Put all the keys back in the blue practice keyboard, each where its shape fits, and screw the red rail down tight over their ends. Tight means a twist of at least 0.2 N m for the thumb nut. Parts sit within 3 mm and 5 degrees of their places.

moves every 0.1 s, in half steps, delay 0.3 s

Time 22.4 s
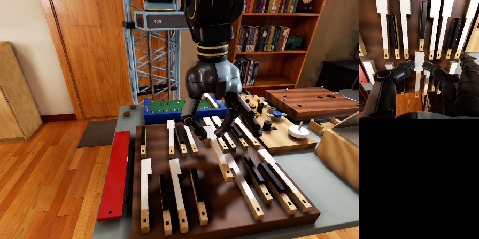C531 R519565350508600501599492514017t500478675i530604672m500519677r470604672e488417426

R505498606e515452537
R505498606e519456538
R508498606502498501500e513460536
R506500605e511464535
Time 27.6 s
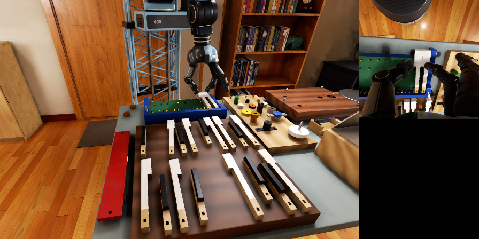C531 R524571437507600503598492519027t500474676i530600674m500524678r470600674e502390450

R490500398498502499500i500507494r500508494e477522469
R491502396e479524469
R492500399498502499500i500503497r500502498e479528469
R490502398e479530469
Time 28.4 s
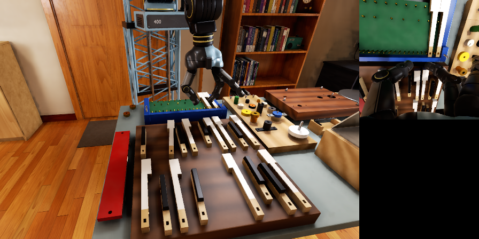C531 R520567397508600503598492516029t500473676i530624657m500525678r470624657e490394443

R494512440
R497518470
R501514491
hold
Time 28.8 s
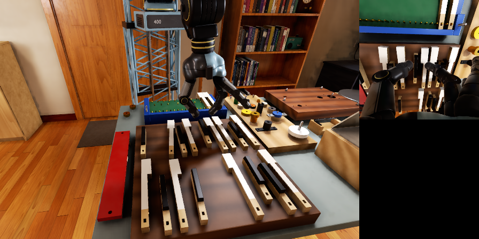C531 R518567378509600502598491515029t500473676i530624657m500525678r470624657e487402436

hold
R500500500500500500500
hold
hold
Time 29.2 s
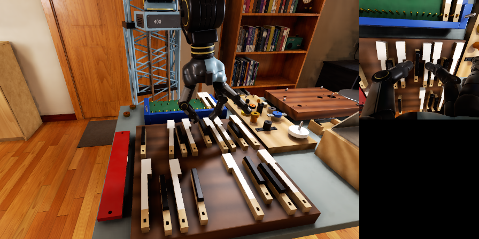C531 R518570375509600501598491515029t500473676i530624657m500525678r470624657e487405434

hold
Rt500503500m500498500
Rt500505500m500496500
hold
Rt500501500m500500501
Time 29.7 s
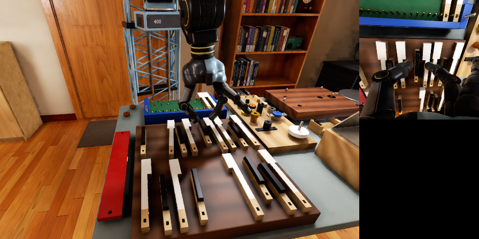C531 R518570375509600501598491515029t500473676i530624657m500525678r470624657e487405434

Rt500504499i500498502m500495499r500498502
Rt500501500i500501500m500499500r500501500
Rt500502499i500501500m500497499
Rt500505499i500496503m500493498r500496503
R501502498t500501500i500499501m500499500r500499500
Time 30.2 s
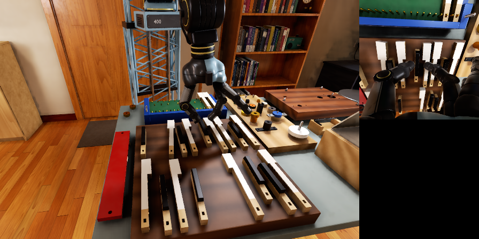C531 R518570375509600501598491515021t500477676i530624657m500521678r470624657e487405434

R500508496t500503499i500499500m500496499r500500499
R501516494t500498501i500505496m500504502r500503497
R500522496i500505496r500506494
R500520500
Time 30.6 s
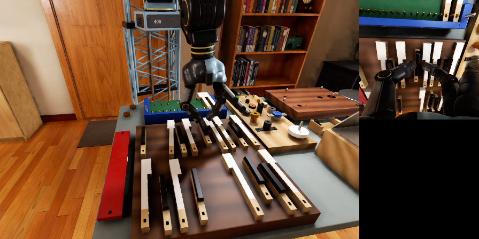C531 R518570375509600501598491515013t500480675i530620661m500516677r470619662e487406433

R500514500i500503497m500501500
R500508500t500499500
hold
hold
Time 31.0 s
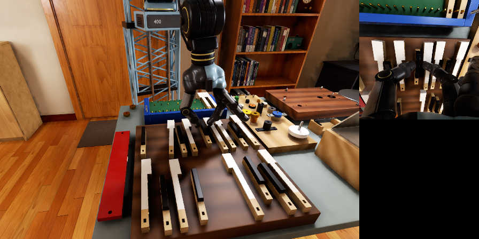C531 R518574374509600502598491515017t500479676i530624658m500519678r470618663e487408431

Rm500501501
hold
Rt500501500m500500501
Rt500505500m500496500
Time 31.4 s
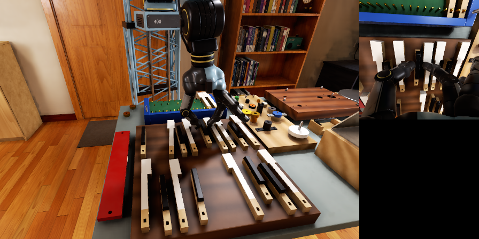C531 R519574374509600502598490515017t500479676i530625657m500519677r470619662e487409431

hold
Rt500505500m500495500
Rt500505500m500496500
Rt500502500m500496500
Rt500503499i500498502m500495498r500505496
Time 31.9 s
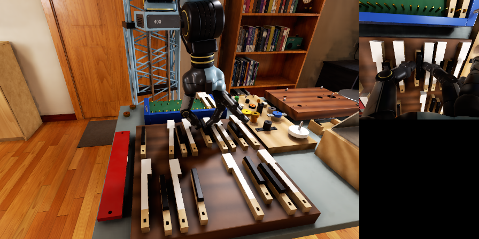C531 R518575374509600502598491515012t500482676i530625657m500516678r470619662e487409431

Rt500507497i500493506m500488495r500501499
R500498500t500511495i500493506m500483492r500497503
R500486500i500492506r500493506
R499470502t500512495i500492506m500484493r500493505
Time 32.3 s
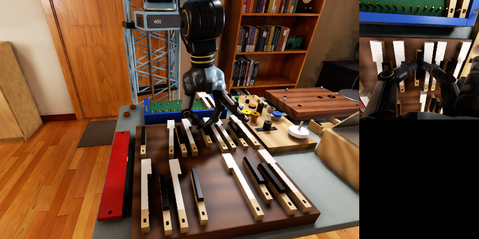C531 R518575374509600501598491515008t500484676i530625657m500515678r470619662e487409431

R501448506i500492506r500493505
R504432517i500492505
R512442545i500492505
R517466576i500492505r500501499
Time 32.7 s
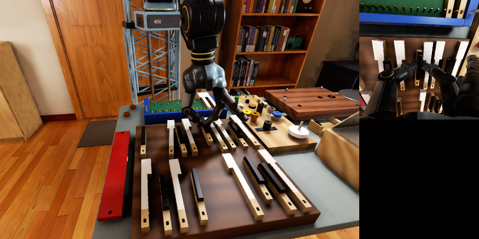C531 R518571375509600501598491515005t500485676i530614666m500513677r470611669e487405434

R521488595i500492505
R523496601500498500500i500492504
R524498602
R524498602500498500500
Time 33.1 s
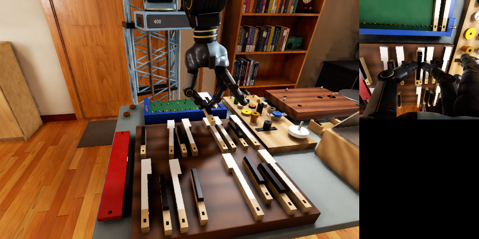C531 R521561386509600501598491515005t500485675i530604672m500513677r470605672e488394443

R524498602i500496501
R523502601
R519512587502498501500
R517522569
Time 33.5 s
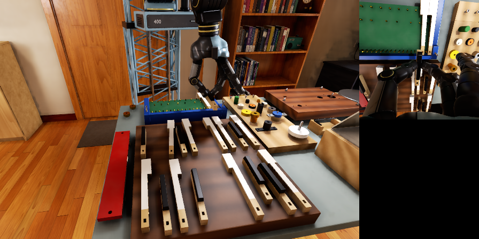C531 R526560408509600500598491516005t500485675i530597675m500513677r470603673e494387451

R509530539
R503532514
R499522502
R500512500
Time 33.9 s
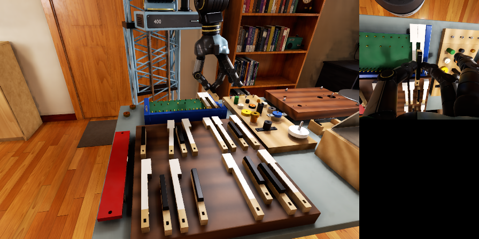C531 R530563423509600500598491517005t500485675i530594676m500513677r470603673e499385454

hold
hold
hold
hold
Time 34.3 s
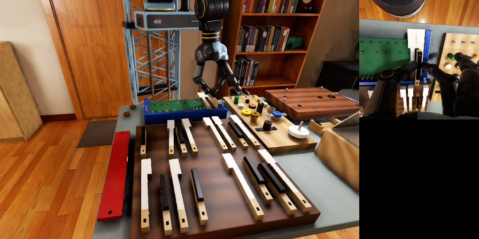C531 R530568425509600501598491517005t500485675i530594676m500513677r470603673e501389451

hold
R496504500500498500500
R492508498502496501500
R494510499
R498512499
R500512500
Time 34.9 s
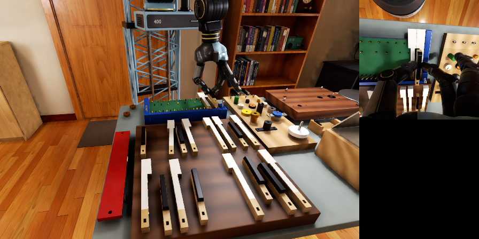C531 R530569425509600501598491518005t500485675i530594676m500513677r470603673e501390450

R501512498
R499510497
R501510498
R500512500
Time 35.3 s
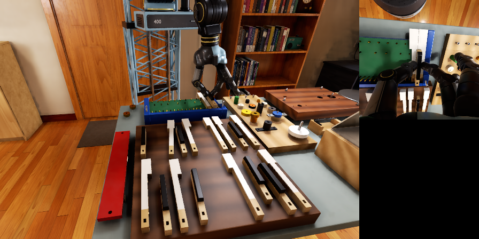C531 R529571425509600502598491518005t500485675i530594676m500513677r470603673e501391448

R500512500
hold
hold
hold
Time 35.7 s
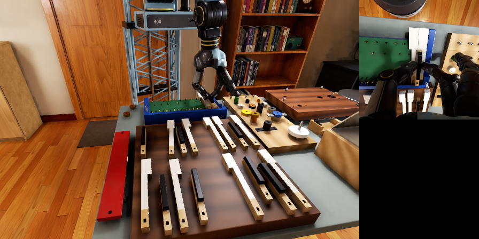C531 R530574425509600502598491518005t500485675i530594676m500513677r470603673e502394446

R502500501
hold
R502500501
hold
hold
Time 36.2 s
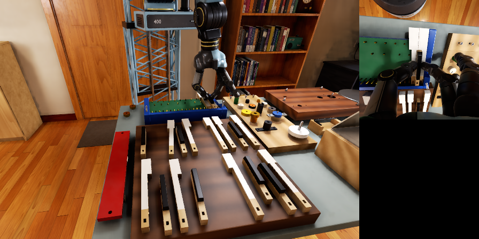C531 R530574425509600502598491518005t500485675i530594676m500513677r470603673e503394446

Rt500506498m500492497r500503498
Rt500501500m500499500r500501500
Rt500499500m500501500
hold
Rt500499499m500500499r500500501
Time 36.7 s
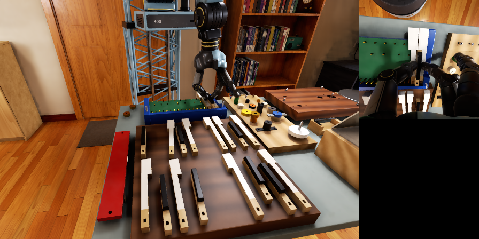C531 R530574425509600502598491518005t500484676i530594676m500513677r470603674e503394446

Rt500499500i500502499m500501500
Rt500495500i500506498m500505500r500504498
Rt500490500i500517491m500509500r500510493
Rt500488499i500520489m500509500r500515489
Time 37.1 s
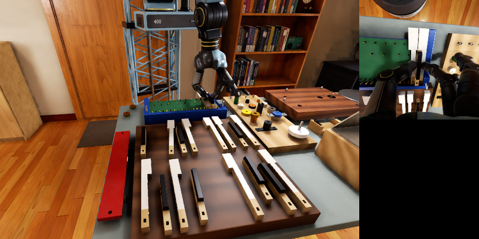C531 R530574425509600502598491518009t500483676i530594676m500515678r470604673e503394446

Rt500490500i500519488r500511492
Rt500497500i500514490r500511491
Rt500501500i500508493r500508493
R500492500i500505496
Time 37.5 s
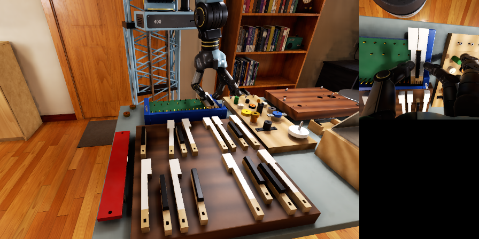C531 R530574425509600502598491519024t500475676i530609669m500522678r470612668e503394446

R500478500i500503497
R502468482i500505496r500502498
R506466452r500501499e490486513
R510474422500502500500i500503498
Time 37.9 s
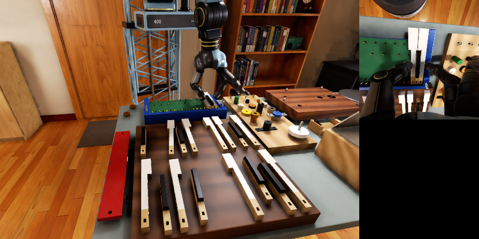C531 R530573425509600502598491519030t500472675i530621660m500525678r470623658e502393447

R513488407
R511500399
R513502395
R513502398499502502500
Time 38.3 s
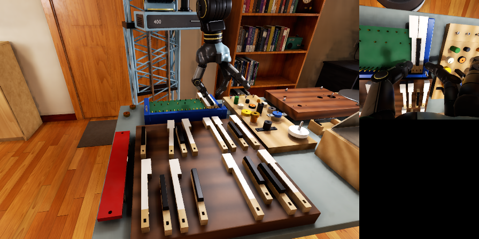C531 R531567416509600501598491518029t500472675i530625657m500525678r470624657e500391449

R513502402
R509510424
R504518455
R502518482
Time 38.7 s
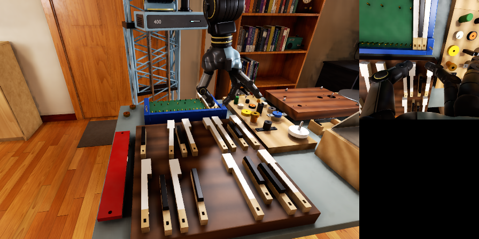C531 R534567394508600502598492517029t500472675i530624658m500525678r470624657e499398442

hold
hold
hold
R502500501
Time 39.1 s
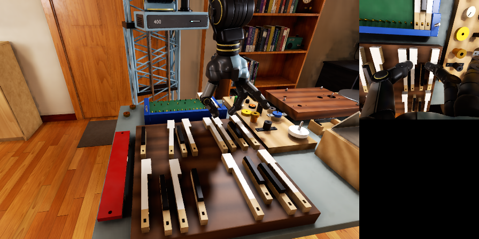C531 R535570383508600502598492517029t500472675i530624658m500525678r470624657e500404437

hold
R500500500
hold
hold
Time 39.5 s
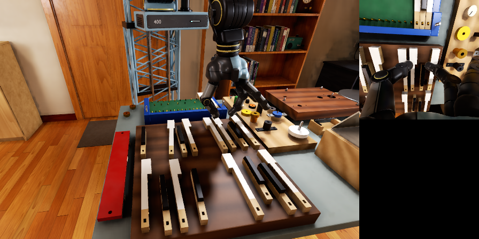C531 R535570383508600501598492517029t500472675i530624658m500525678r470624657e500404437

R497512501
R494524501
R496524500
R498514499
R496504500
R491500499
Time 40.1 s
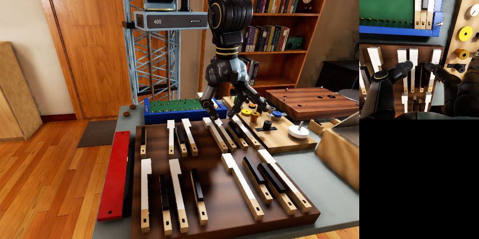C531 R535572383508600501598492517029t500472675i530624658m500525678r470624657e500406436

R487500499t500500501
R483500497
R480500497
R480500497
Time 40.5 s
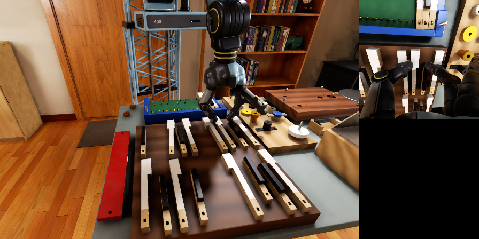C531 R533574382508600501598492517029t500473675i530624658m500525678r470624657e499407435

R487500499
R494500499
R506498499
R513498501
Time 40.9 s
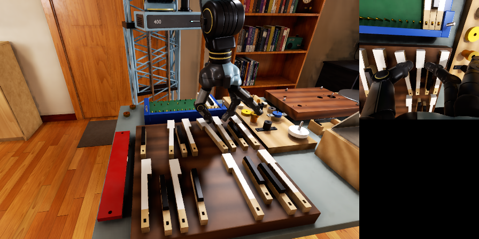C531 R529574382508600501598492517029t500473676i530624658m500525678r470624657e496407434

R512498503
hold
hold
R500500500
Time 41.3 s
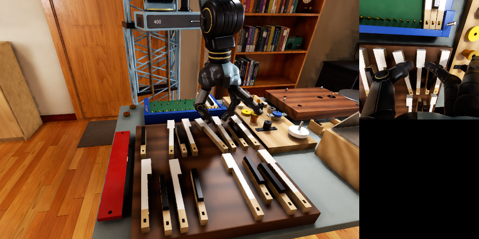C531 R530574382508600501598492517029t500473676i530624658m500525678r470624657e497407434

hold
hold
hold
R502502501
R502512501
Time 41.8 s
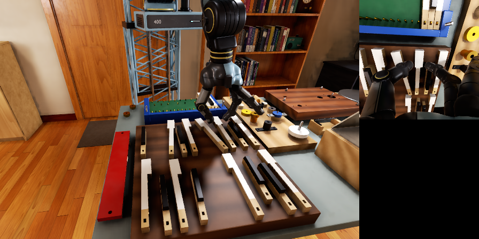C531 R531574382508600501598492517029t500473676i530624658m500525678r470624657e497407434

R500520500
R500518500
R500512500
hold
hold
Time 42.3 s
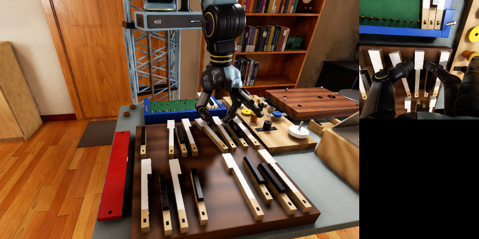C531 R531577382508600501598492517029t500473676i530624658m500525678r470624657e498408433

Rt500502500m500499501
Rt500505500m500496500
hold
Rt500505500m500495500
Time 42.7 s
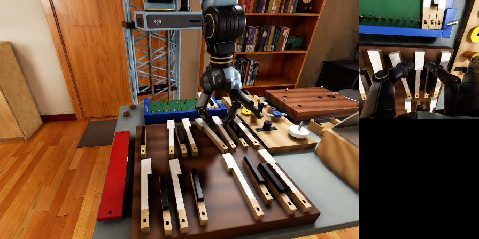C531 R531577382507600501598493517028t500473676i530624658m500525678r470624657e499409433

Rt500505500m500495500
Rt500501500m500499500
Rt500505498i500499500m500493497r500498502
Rt500510496i500496504m500485494r500494505
R502502501t500513495i500493506m500481492r500493506
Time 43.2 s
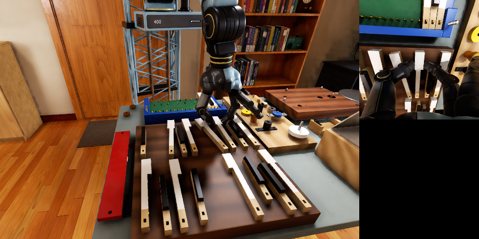C531 R531577382507600501598493517020t500477676i530624658m500521678r470624657e499409433

R502490501i500492506r500492506
R502474501t500513496i500492506m500481493r500492506
R499450506i500493505r500492506
R494436517i500493505r500492505e491448537
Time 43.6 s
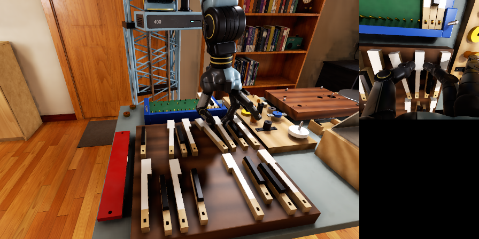C531 R531577382507600501598493517017t500479675i530618663m500519677r470619662e499409433

R488446547r500492505e493446542
R481470577i500497502r500492505e492452540
R476490593503500499500t500512495i500500499m500481492r500492505e491458534
R475496598i500501499r500492504e493464531
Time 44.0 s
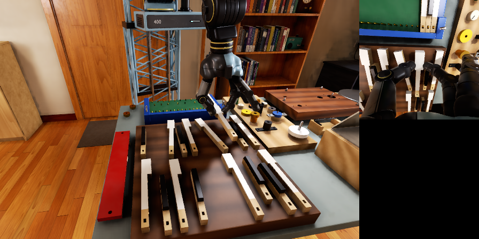C531 R530566387508600501598492517017t500479676i530608670m500519678r470607670e497399440

R474500599i500498501r500494503e494468529
R474500599i500494503r500496502e497472528
R475500598502500501500i500495503r500496502e498474527
R475500598503500502500i500496502r500497501
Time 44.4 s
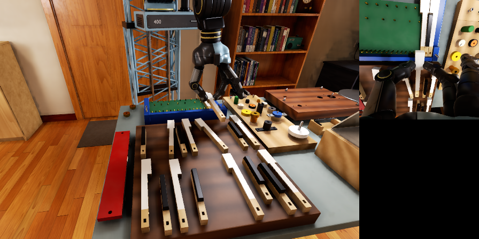C531 R525565407508600502598492517017t500479675i530607671m500519677r470598675e495391447

R476502593i500496502
R478506582
R485514554
R494522525i500497501
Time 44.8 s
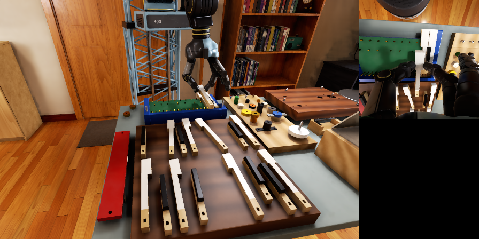C531 R520565426508600502598492517017t500479675i530601674m500519677r470594676e495386452

R499520506
R500510500
Ri500498501
R502500501
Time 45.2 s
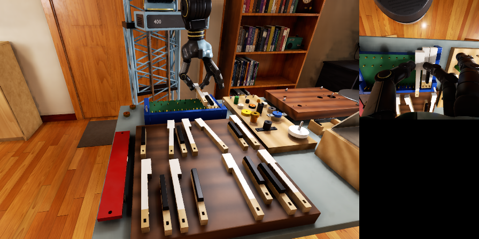C531 R518568435507600503598492517017t500479675i530597675m500519677r470594676e496386452

hold
hold
hold
R497502501502498501500
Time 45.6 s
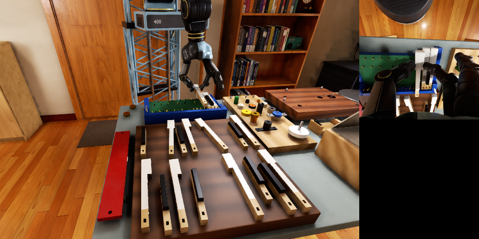C531 R518569435507600503598492517017t500479675i530595676m500519677r470594676e496387451

R497506501
R497510501
R500514500
R500516500
R500518500
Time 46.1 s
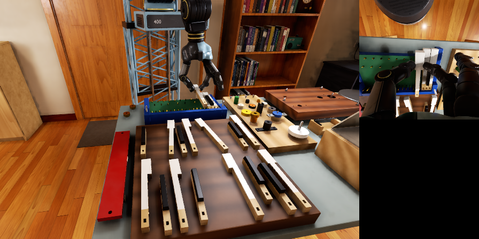C531 R518569435507600504598493518017t500479675i530595677m500519677r470594676e496388451

R500518500
R502514501499500502500
R502508501
R502504501500502500500
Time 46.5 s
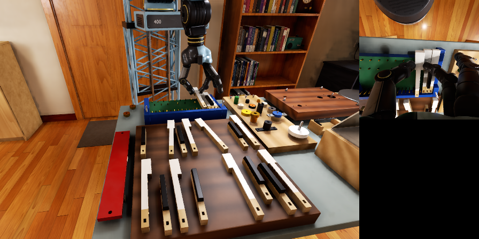C531 R518573435507600504598493518017t500479675i530595677m500519677r470594676e497390448

hold
hold
hold
Rt500509497m500486495
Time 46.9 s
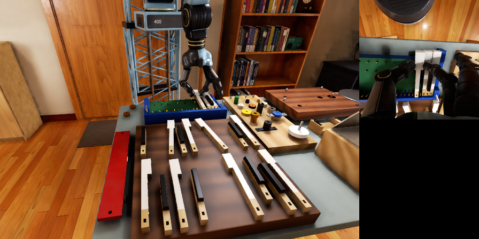C531 R518575436506600504598493517016t500479675i530595677m500519677r470594676e499392447

Rt500503499m500495499
Rt500499500m500501500
hold
Rm500501500
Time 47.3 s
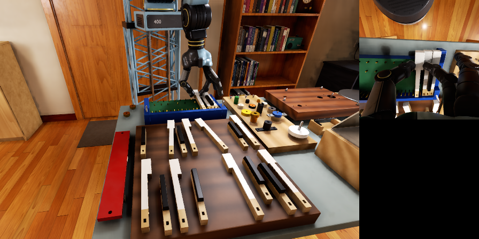C531 R518575436507600504598493517017t500479675i530595677m500519677r470594676e499392447

Rt500499500m500501500
Rt500497499m500503500
Rt500497499m500504500
Rm500504500
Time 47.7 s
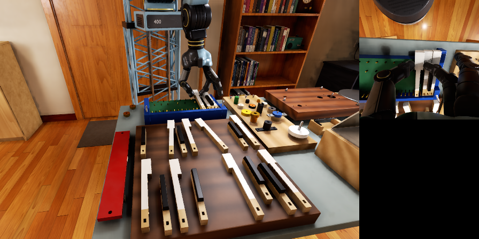C531 R518575436507600504598493517020t500477676i530595677m500521677r470594676e499392447

Rt500499500m500504500
R500496500
R500482500m500500501
R499466494t500499501i500512493r500513494
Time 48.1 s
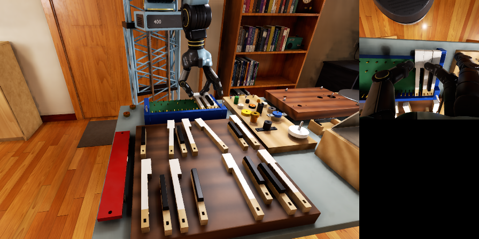C531 R518575436507600504598493517026t500475675i530595677m500524677r470594676e499392447

R493460465i500519490r500520489
R485466432498500499500i500520488r500519489
R479482405t500499500i500516489r500515490
R476496394i500510492r500511491
